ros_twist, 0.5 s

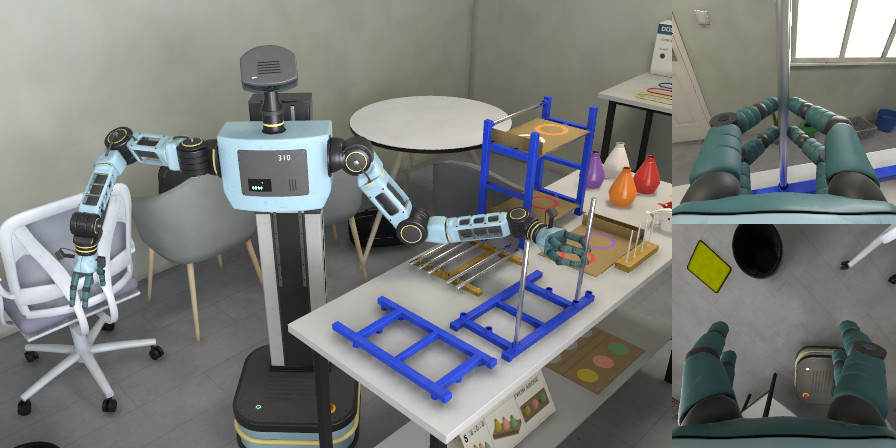R 252 -559 -6, 8 -15 -99, -100 0 -8, 112, tips 19 -66 131, 19 66 131, -19 66 131, -19 -66 131. L 332 819 168, 83 56 0, 56 -83 0, 7, tips 19 11 131, 19 -12 130, -19 -12 131, -19 11 131. Base. Camera 1833 323 1063, -88 -8 -47, -7 100 -4

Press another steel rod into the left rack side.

right_twist: {linear: {x: 0.000, y: 0.000, z: 0.000}, angular: {x: 0.00, y: 0.00, z: 0.00}}
right_gripper: {position: 0.112}
right_thumb: {thumb_x: 0.000, thumb_y: 0.000, thumb_z: 0.000}
right_index: {index_x: 0.000, index_y: 0.000, index_z: 0.000}
right_middle: {middle_x: 0.000, middle_y: 0.000, middle_z: 0.000}
right_ring: {ring_x: 0.000, ring_y: 0.000, ring_z: 0.000}
left_twist: {linear: {x: -0.001, y: -0.001, z: -0.024}, angular: {x: 0.00, y: 0.00, z: 0.00}}
left_gripper: {position: 0.000}
left_thumb: {thumb_x: 0.000, thumb_y: 0.000, thumb_z: 0.000}
left_index: {index_x: 0.000, index_y: 0.000, index_z: 0.000}
left_middle: {middle_x: 0.000, middle_y: 0.000, middle_z: 0.000}
left_ring: {ring_x: 0.000, ring_y: 0.000, ring_z: 0.000}
cmd_vel: {linear: {x: 0.000, y: 0.000}, angular: {z: 0.000}}
